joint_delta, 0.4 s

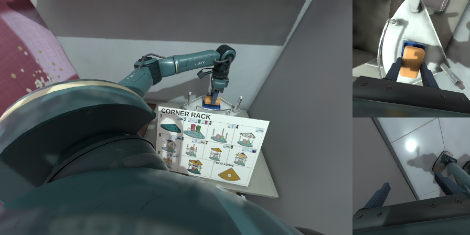R joints -14 24 -40 32 -130 9 -37, 32 -377 443, 1 -3 -100, -53 85 -3, 110. L joints 77 50 -72 79 -100 97 -20, 536 336 1013, 0 0 -100, 73 69 0, 46. Torso joints 456. Base. Head 52 46. Camera 79 63 1385, 43 55 -72, 78 -62 0

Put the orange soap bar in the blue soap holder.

R500500500500501500500500 L493497498496496491499496 B500500500
